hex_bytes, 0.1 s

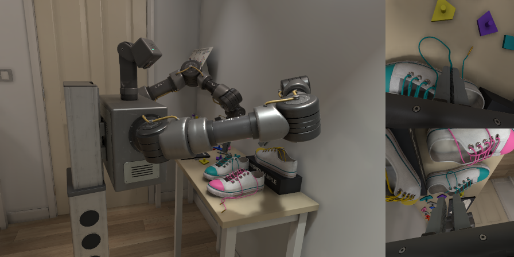R 300 293 952, -32 81 49, -84 0 -54, 12. L 176 399 1159, -13 97 21, 84 -1 54, 2. Base. Camera 507, 1 25 97, 100 -4 0

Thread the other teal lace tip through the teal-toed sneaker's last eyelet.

800800800800800800E317F180580080880D803FFF800800800
